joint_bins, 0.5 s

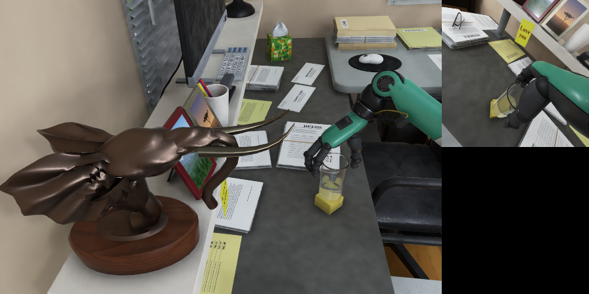R joints -49 -13 124 31 -90 -54, 222 338 160, 0 0 -100, -31 95 0, 100, tips 21 -2 153, 30 118 155, 6 118 154. Camera -570 486 844, 77 18 -61, 16 -98 -8

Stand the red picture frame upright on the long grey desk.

128 130 134 128 121 133 215 128 128 128 128 128 128 128 128 128
